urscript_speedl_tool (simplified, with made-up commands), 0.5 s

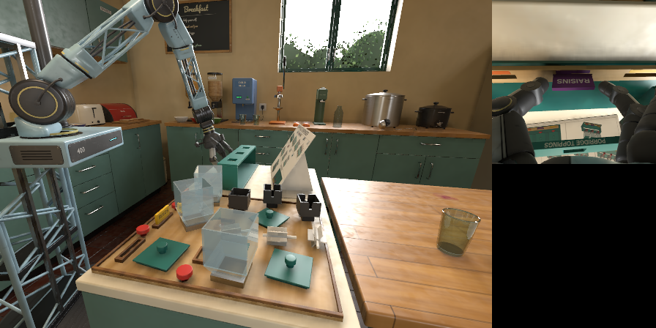R -126 335 1135, 33 94 1, 23 -9 97, 81, tips 0 -53 176, 30 124 157, 0 51 178, -30 124 157. Base. Camera 394, 0 28 96, 100 -1 0

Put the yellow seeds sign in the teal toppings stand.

speedl(in_tool([-0.055, -0.046, -0.167, 0.02, 0.04, -0.01]), a=5)
rq_move(121)
set_thumb([0.000, 0.002, 0.000])
set_index([0.000, 0.000, 0.000])
set_middle([0.000, 0.000, 0.000])
set_ring([0.000, 0.000, 0.000])
set_base([0.000, 0.000, 0.000])
